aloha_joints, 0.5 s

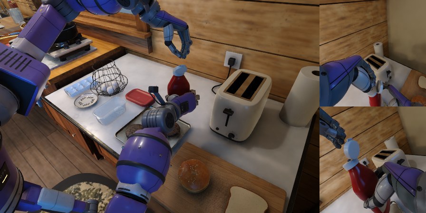R joints 93 9 -72 82 -138 32 -82, 581 230 200, -7 90 -42, 100 8 0, 70, tips 14 6 125, 20 90 125, 3 90 125, -13 86 122. L joints -16 129 59 97 93 -62 72, 582 218 360, 12 -32 -94, -94 -35 0, 0, tips 17 -48 117, 20 -58 122, 4 -63 123, -12 -66 122. Torso joints 431. Camera 484 -301 613, 3 76 -65, 99 -10 -7
[-0.278, 2.251, 1.027, 1.700, 1.632, -1.083, 1.258, 0.00, 0.017, -0.048, 0.117, 0.020, -0.058, 0.122, 0.004, -0.063, 0.123, -0.012, -0.066, 0.122, 1.619, 0.158, -1.263, 1.430, -2.403, 0.550, -1.431, 0.72, 0.014, 0.006, 0.125, 0.020, 0.090, 0.125, 0.003, 0.090, 0.125, -0.013, 0.086, 0.122, 0.431]

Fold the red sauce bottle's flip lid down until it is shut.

[-0.341, 2.279, 1.069, 1.831, 1.520, -0.886, 1.599, 0.09, 0.015, -0.036, 0.124, 0.021, -0.058, 0.125, 0.004, -0.058, 0.125, -0.012, -0.059, 0.122, 1.621, 0.158, -1.261, 1.434, -2.404, 0.554, -1.428, 0.57, 0.018, 0.052, 0.113, 0.020, 0.061, 0.122, 0.004, 0.075, 0.123, -0.012, 0.080, 0.122, 0.430]
